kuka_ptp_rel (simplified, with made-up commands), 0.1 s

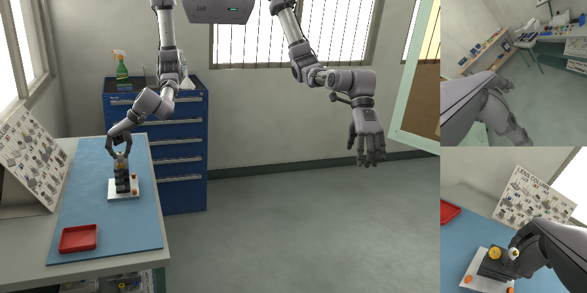R joints -2 -5 84 -43 -76 96, 408 -338 157, 11 1 -99, 7 -100 0, 20, tips 15 28 124, 22 63 125, 5 63 125, -12 43 56, -28 40 51. L joints 21 21 78 22 -63 -5, 593 425 269, 0 0 -100, -100 0 0, 96, tips 15 12 123, 26 -105 124, 5 -106 125, -16 -106 122, -40 -102 103. Torso joints 777. Base. Camera 1528 0 703, -91 2 -41, 0 100 3

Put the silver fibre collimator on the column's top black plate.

R: PTP_REL {A1 0.24, A2 0.11, A3 -0.33, A4 0.45, A5 -0.24, A6 -0.22}
R: GRIP(5.3)
